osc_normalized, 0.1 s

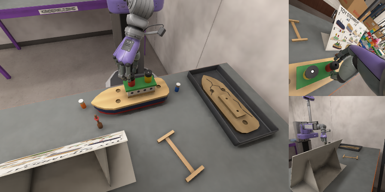R 677 -56 172, -2 0 -100, 79 -61 -1, 37, tips 15 22 122, 24 74 123, 6 74 123, -8 30 76, -18 30 67. Base. Camera 1102 -79 574, -61 11 -79, 17 99 1

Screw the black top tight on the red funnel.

[0.003, 0.002, -0.001, -0.002, 0.002, 0.324, 0.20, 0.000, 0.000, 0.000, 0.000, 0.000, 0.000, 0.000, 0.000, 0.000, 0.001, 0.003, 0.006, -0.001, 0.005, 0.007, 0.000, 0.000, 0.000]
